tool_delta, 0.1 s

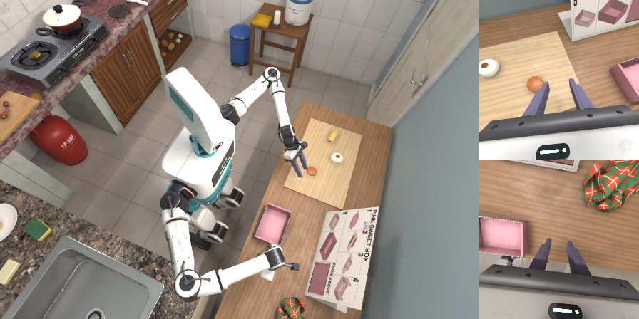R 124 1226 147, 0 100 0, -39 0 -92, 40. L 341 1260 628, 42 80 -42, -58 -11 -80, 51. Base. Camera 1356, 0 87 49, 100 0 0

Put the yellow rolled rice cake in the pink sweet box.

R500500500 L510446497516500478501 B500500500
